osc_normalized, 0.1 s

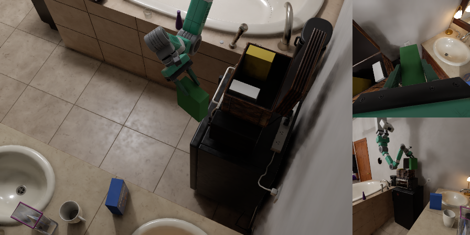R 419 304 586, -4 77 -64, 100 5 0, 52. Base. Camera 938 853 1845, -28 -35 -89, -74 67 -3

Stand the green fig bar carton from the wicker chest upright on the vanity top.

[0.000, 0.000, 0.000, 0.000, 0.000, 0.000, 0.21, 0.173, 0.083, -0.080]
